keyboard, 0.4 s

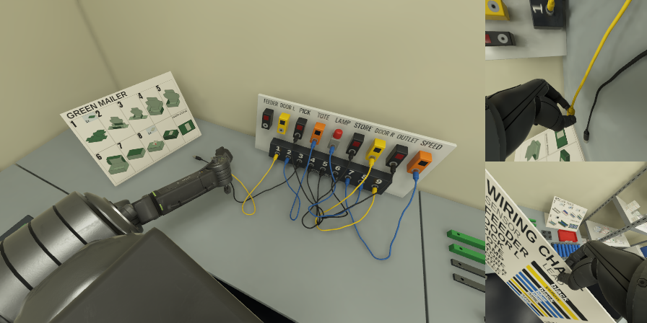R 719 136 -328, -18 98 -6, 92 19 35, 0, tips 13 33 104, 18 43 105, 3 43 104, -10 40 102, -23 42 91. L -101 629 554, -56 67 49, -64 3 -77, 3, tips 12 -27 104, 14 -48 106, 6 -38 53, -9 -35 47, -18 -35 43. Base. Head 37 49. Camera 1539, 0 75 66, 100 0 0

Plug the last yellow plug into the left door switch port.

L> d35 r45 s29 k1 e20 j1 x3
